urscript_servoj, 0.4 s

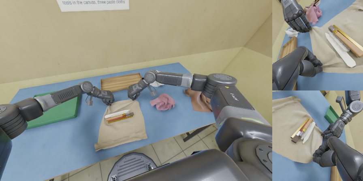R joints 74 45 -89 93 100 -47 -52, 477 -121 63, 14 0 -99, 3 100 0, 0, tips 15 39 125, 21 50 126, 4 50 126, -13 47 122, -27 49 109. L joints 78 27 -100 71 117 -46 -60, 511 54 16, 0 0 -100, -4 100 0, 0, tips 14 -36 126, 22 -49 125, 4 -49 126, -12 -47 122, -28 -49 109. Torso joints 311. Base. Camera 83 -23 601, 64 -19 -74, -27 -96 1
servoj([1.2999, 0.7789, -1.5579, 1.6276, 1.7461, -0.8276, -0.9038]) # right
rq_move(255) # right
set_thumb([0.015, 0.039, 0.125]) # right
set_index([0.021, 0.050, 0.126]) # right
set_middle([0.004, 0.050, 0.126]) # right
set_ring([-0.013, 0.047, 0.122]) # right
set_little([-0.027, 0.049, 0.109]) # right
servoj([1.3537, 0.4630, -1.7460, 1.2330, 2.0353, -0.8058, -1.0445]) # left
rq_move(255) # left
set_thumb([0.014, -0.036, 0.126]) # left
set_index([0.022, -0.049, 0.125]) # left
set_middle([0.004, -0.049, 0.126]) # left
set_ring([-0.012, -0.047, 0.122]) # left
set_little([-0.028, -0.049, 0.109]) # left
set_torso([0.311])
set_base([0.000, 0.000, 0.0000])

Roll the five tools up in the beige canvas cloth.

servoj([1.3027, 0.7752, -1.5650, 1.6494, 1.7174, -0.8144, -0.8704]) # right
set_thumb([0.016, 0.052, 0.120]) # right
set_index([0.020, 0.042, 0.123]) # right
set_middle([0.005, 0.045, 0.124]) # right
servoj([1.3712, 0.4978, -1.7557, 1.2948, 2.0071, -0.7857, -1.0136]) # left
set_thumb([0.017, -0.052, 0.121]) # left
set_index([0.021, -0.043, 0.122]) # left
set_middle([0.004, -0.045, 0.124]) # left
